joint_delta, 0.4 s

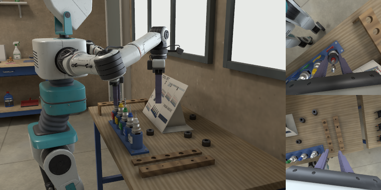R joints 119 84 -100 115 -79 106 -118, 350 -411 293, 0 0 -100, -50 -87 0, 40. L joints 93 40 -102 118 87 -80 -139, 381 141 141, 0 0 -100, 60 80 0, 41. Torso joints 399. Base. Camera -201 -1365 580, 44 87 -24, 89 -45 -1

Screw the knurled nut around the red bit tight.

R501499501499501502500500 L509499491501504506222513 T499 B500500500
